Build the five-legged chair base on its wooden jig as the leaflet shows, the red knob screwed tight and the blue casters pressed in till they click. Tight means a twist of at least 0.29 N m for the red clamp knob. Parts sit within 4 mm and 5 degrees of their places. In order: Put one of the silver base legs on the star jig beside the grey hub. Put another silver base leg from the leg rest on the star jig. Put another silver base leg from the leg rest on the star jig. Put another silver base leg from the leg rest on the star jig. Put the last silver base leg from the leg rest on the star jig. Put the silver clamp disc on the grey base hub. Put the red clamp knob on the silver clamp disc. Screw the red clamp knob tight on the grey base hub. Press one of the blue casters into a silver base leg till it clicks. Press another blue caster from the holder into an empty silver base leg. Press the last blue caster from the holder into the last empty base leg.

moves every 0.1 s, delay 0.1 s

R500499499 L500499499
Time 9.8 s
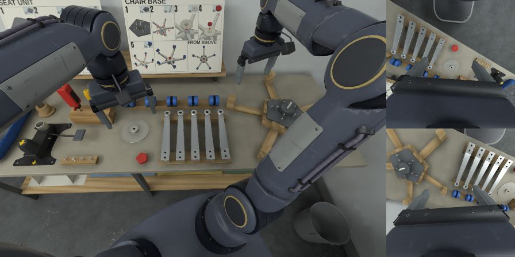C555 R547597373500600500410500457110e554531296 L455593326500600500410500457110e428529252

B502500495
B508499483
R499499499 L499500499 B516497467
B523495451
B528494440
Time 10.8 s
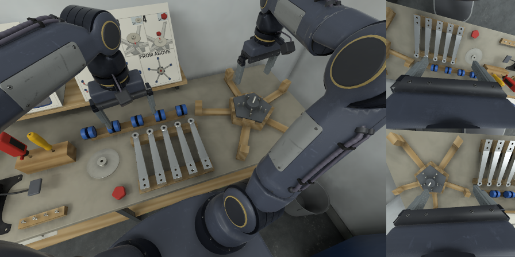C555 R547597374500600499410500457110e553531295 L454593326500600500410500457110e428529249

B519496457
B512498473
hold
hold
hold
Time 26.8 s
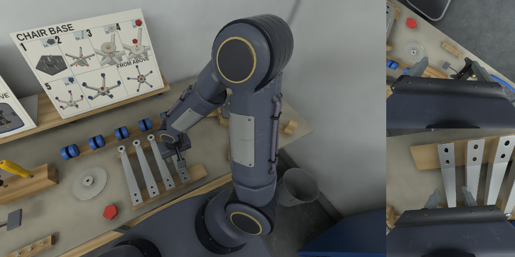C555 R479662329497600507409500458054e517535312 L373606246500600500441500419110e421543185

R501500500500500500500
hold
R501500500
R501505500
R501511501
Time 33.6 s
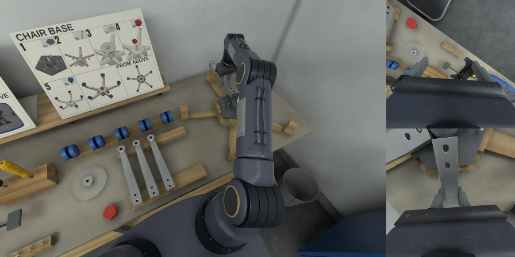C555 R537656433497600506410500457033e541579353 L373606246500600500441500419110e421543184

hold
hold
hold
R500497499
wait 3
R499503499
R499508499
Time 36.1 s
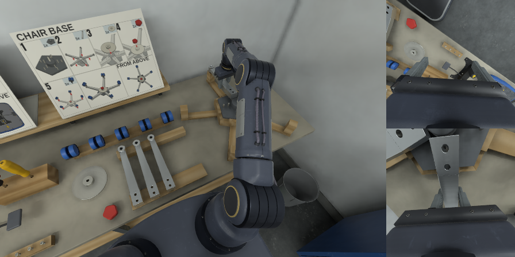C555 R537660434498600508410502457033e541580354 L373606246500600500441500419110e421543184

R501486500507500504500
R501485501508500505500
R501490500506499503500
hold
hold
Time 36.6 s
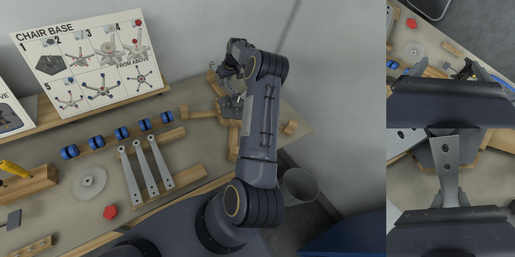C555 R537656433492598517410500456033e545572349 L373606246500600500441500419110e421543184

hold
hold
hold
R500501501
R500503503
R501506502
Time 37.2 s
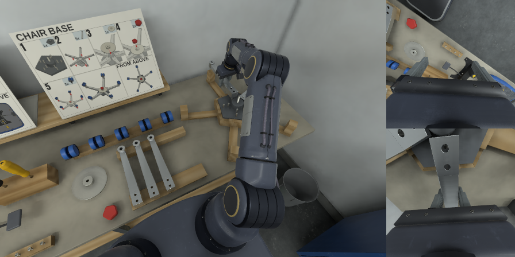C555 R537657434492598518410501456033e545572349 L373606246500600500441500419110e421543184

R501508501
R500511499
R500512499
R500512499
R500511499
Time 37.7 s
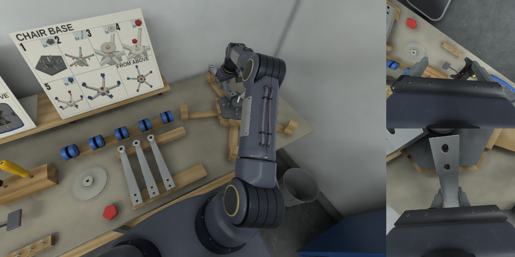C555 R537663434492598518410501456033e544575351 L373606246500600500441500419110e421543184

R499507499
hold
hold
R499502499500501500521
hold
hold
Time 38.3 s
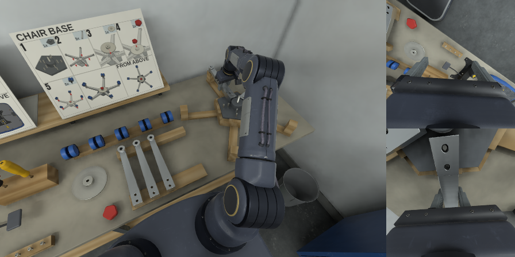C555 R537665435492598518410501456033e545577352 L373606246500600500441500419110e421543184

R500500499500500500500
R501497499
R502489499
R501480499
R498465496
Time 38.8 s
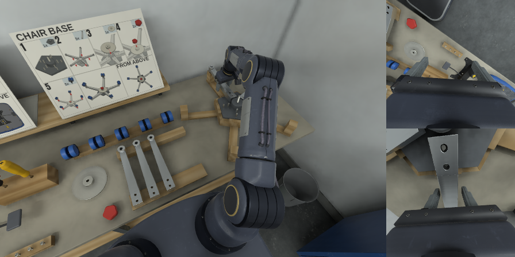C555 R537664434492598518410500456054e545576352 L373606246500600500441500419110e421543184

R493457489
R480466470499500500500
R467485452498500499500
R459496442497500499500
R459497441
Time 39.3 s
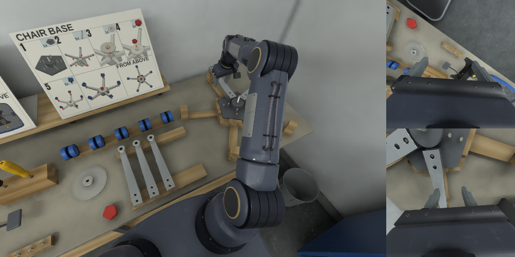C555 R529649424492598517410500456054e543560342 L373606246500600500441500419110e421543184

R463499440498500499500
R465500439498500499500
R465501441497501499500
R463499442
R462499440497500499500
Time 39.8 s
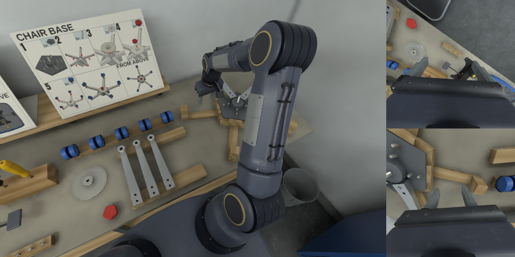C555 R509649394494599514410500457054e537544328 L373606246500600500441500419110e421543184

R463499440
R465501440498500500500
R465503439498500500500e489489482
R465503441497500499500e486492485
R462503440
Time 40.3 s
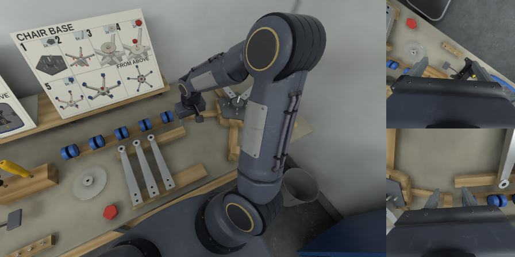C555 R490650363495599511410500457054e531536316 L373606246500600500441500419110e421543185

R462504442498501500500
R462505443498501500500
R466508447
R472511452498500500500
R481516465
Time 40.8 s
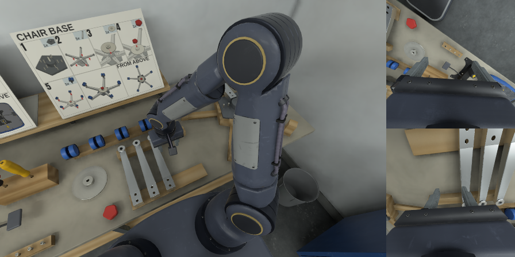C555 R471652334496600508409500458054e518533308 L373606246500600500441500419110e421543185

R488521478
R494523489
R498519496
R501511499
R501504500
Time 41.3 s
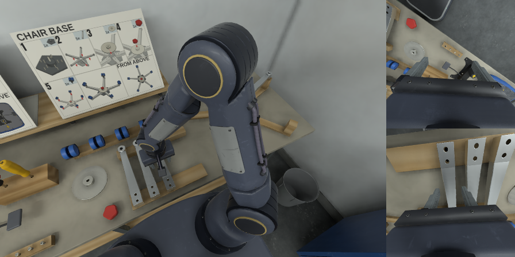C555 R464662323496600507409500458054e505537307 L373606246500600500441500419110e421543185

hold
hold
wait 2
R502499500
R502500501
hold
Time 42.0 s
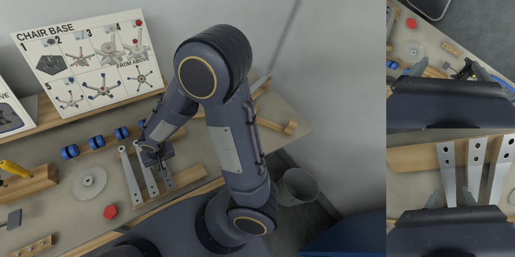C555 R464664323496600507409499458054e504537307 L373606246500600500441500419110e421543185

R501500500
hold
hold
R501506500
R501513500500499500500
R501518500
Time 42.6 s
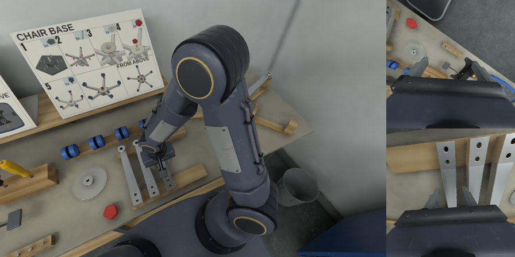C555 R464665323496600507409499458054e503538308 L373606246500600500441500419110e421543185

R501520500
R501519500
R500516500501499499500
R500509500
R501502500500500500500
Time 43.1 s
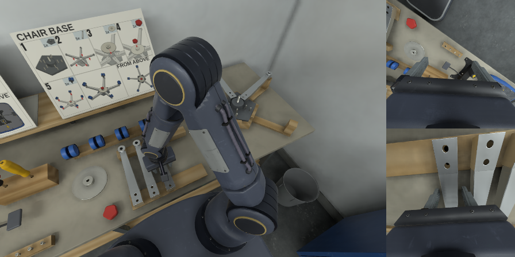C555 R464675323497600507410501456054e494543310 L373606246500600500441500419110e421543184

hold
R501499500500500501460
R501500499500500500460
R501500499500500500460
hold
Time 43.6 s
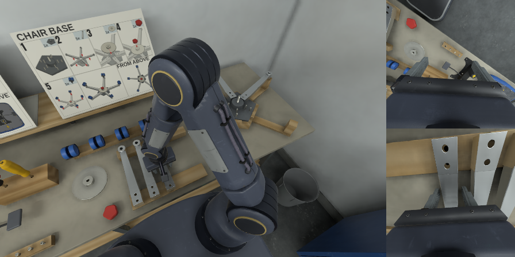C555 R464675323497600507410500457054e493543310 L373606246500600500441500419110e421543185

R501499500
R501499500500500500460
R501499500500500500490
R501499500500500500490
R501497500500500500490
R501489500
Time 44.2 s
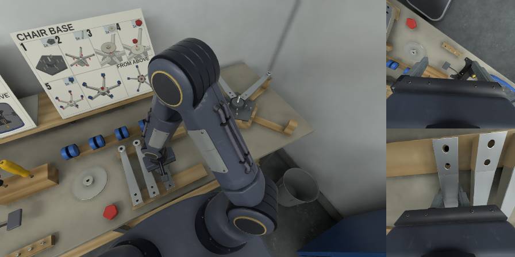C555 R464675323497600507410500457033e493544310 L373606246500600500441500419110e421543185

R500478500
R501464500
R501454500
R500459500
R499471500
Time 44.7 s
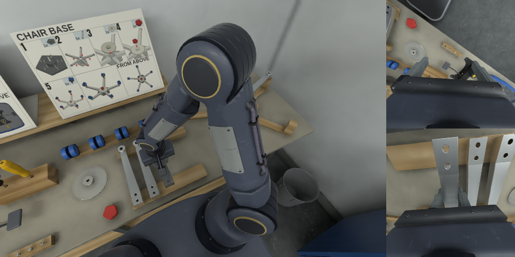C555 R464660324497600507410500457033e505536307 L373606246500600500441500419110e421543185

R500484500
hold
hold
hold
hold
R507490503
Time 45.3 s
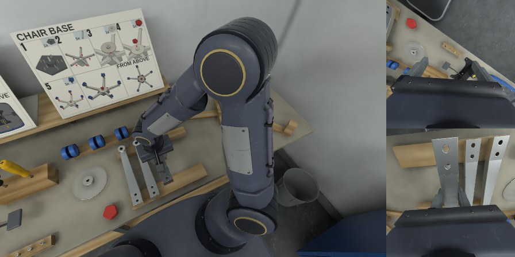C555 R464654324497600507410500457033e511534305 L373606246500600500441500419110e421543184

R515481507501502501500
R527474514501507501500
R536475520500513500500
R544483524500521500500
R548494525500527500500
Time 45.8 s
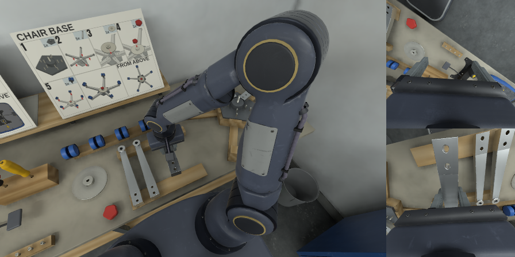C555 R475645330497600507405500469033e524530303 L373606246500600500441500419110e421543185

R552499525500530500500
R551499524500531500500
R549498524500531499500
R547497526501531499500
R547498527501531499500
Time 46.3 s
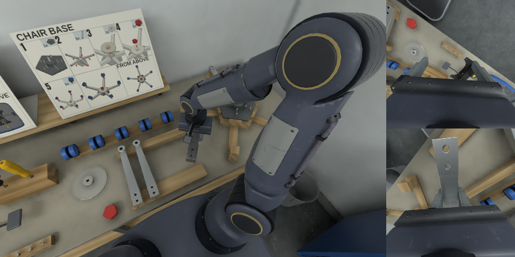C555 R501644343502600507403500522033e538529300 L373606246500600500441500419110e421543184

R550499527501531500500
R549499526500530500500
R550498527500531500500
R549498527501532499500
R547499526501531499500
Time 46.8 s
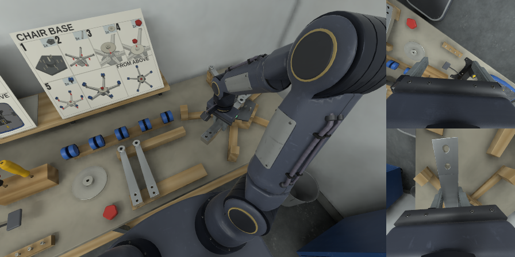C555 R526644357505600505430500571033e543530301 L373606246500600500441500419110e421543184

R547500527501530499500
R549501528500530500500
R550501528500531500500
R550501527501531499500
R551499525501531499500
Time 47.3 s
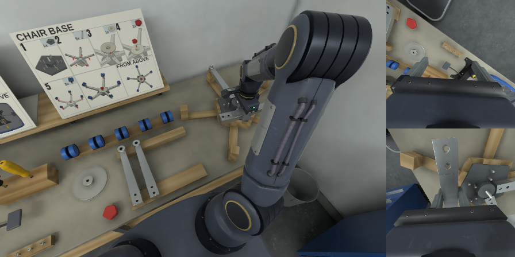C555 R551645371507600501479500598033e541534311 L373606246500600500441500419110e421543184

R549497524501530500500
R548496525500531500500
R546497527500530499500
R540502524500526499500
R531507517501520499500
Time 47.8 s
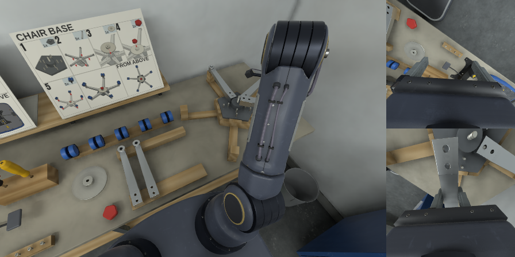C555 R576644385507600497533500595033e541543326 L373606246500600500441500419110e421543184

R519514508501512499500
R508519502
R502518499500501500500
R501512498
R500508498
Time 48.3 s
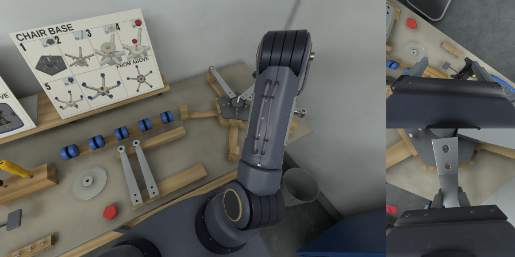C555 R583653388507600496547500588033e543551335 L373606246500600500441500419110e421543184

R499506499
R499503499
hold
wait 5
R500498498
hold
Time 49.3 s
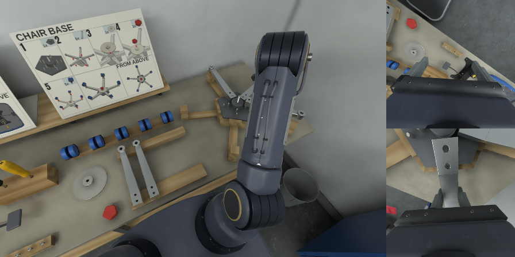C555 R582655388507600496547500588033e543552336 L373606246500600500441500419110e421543184

hold
hold
R498501499
R496503499
R497507498
R499509498
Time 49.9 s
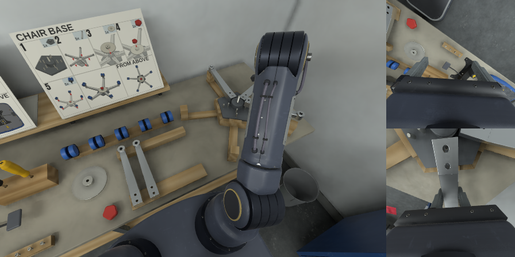C555 R582656388507600496547500588033e543552336 L373606246500600500441500419110e421543184

R500512498
R500513498
R500513498
R500511498
R500506498
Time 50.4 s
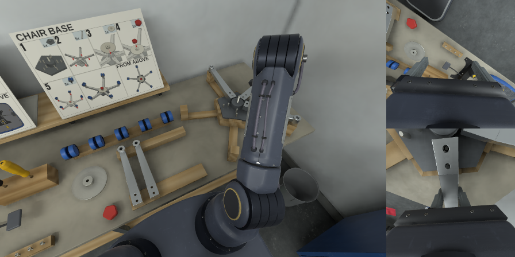C555 R581663387507600497547500588033e543555339 L373606246500600500441500419110e421543184

hold
R500500498
hold
R500501498500500500521
hold
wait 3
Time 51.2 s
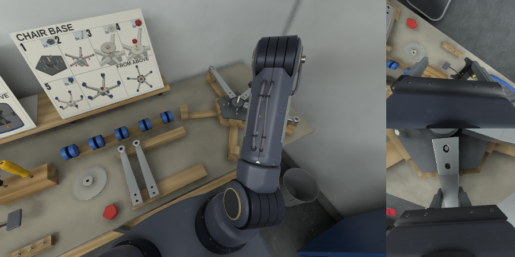C555 R581665387507600496547500588044e543556340 L373606246500600500441500419110e421543184

hold
R500497500
R500489500
R499477499500499500500
R495464496500496500500
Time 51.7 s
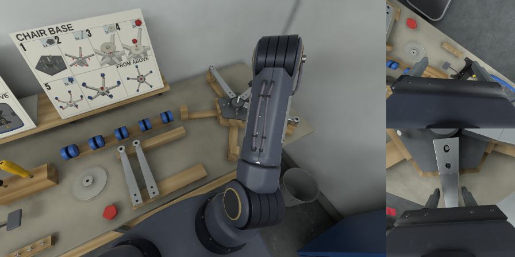C555 R581662387507600496547500588054e543556339 L373606246500600500441500419110e421543184

R488459493500491500500
R473469485500482500500
R458485476500473500500
R450496470500469500500
R448498469500469500500
